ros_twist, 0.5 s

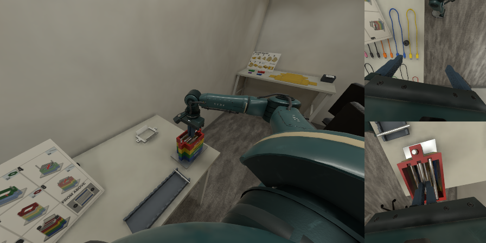R 448 -363 142, 0 -1 -100, 98 20 0, 7. L 131 459 227, 0 0 -100, -100 0 0, 110. Base. Head -36 37. Camera 99 -51 582, 64 -47 -61, -59 -81 0

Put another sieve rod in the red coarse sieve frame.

right_twist: {linear: {x: 0.000, y: 0.000, z: -0.003}, angular: {x: 0.00, y: 0.00, z: 0.00}}
right_gripper: {position: 0.022}
left_twist: {linear: {x: 0.000, y: 0.000, z: 0.000}, angular: {x: 0.00, y: 0.00, z: 0.00}}
left_gripper: {position: 0.110}
cmd_vel: {linear: {x: 0.000, y: 0.000}, angular: {z: 0.000}}
head: {pan: 0.00, tilt: 0.00}
